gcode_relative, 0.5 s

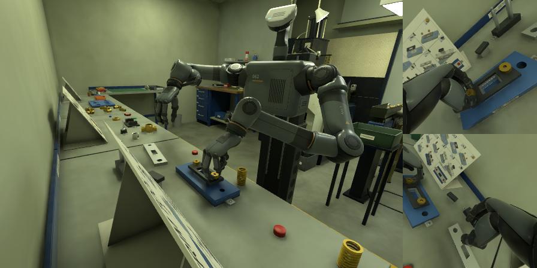R 564 -177 1037, 1 1 -100, 96 27 1, 32, tips 17 22 124, 26 71 125, 6 71 124, -13 40 67. L 581 104 922, 0 1 -100, -99 17 0, 16, tips 17 -34 122, 25 -65 124, 6 -67 124, -13 -42 57. Base. Camera 998 480 1232, -65 -69 -31, -73 68 2

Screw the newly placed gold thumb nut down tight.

T1 G91 G1 X0.0 Y0.0 Z0.0 A0.0 B0.0 C0.0 S31.7
T2 G91 G1 X0.4 Y1.1 Z0.0 A-0.3 B0.4 C-16.3 S0.9
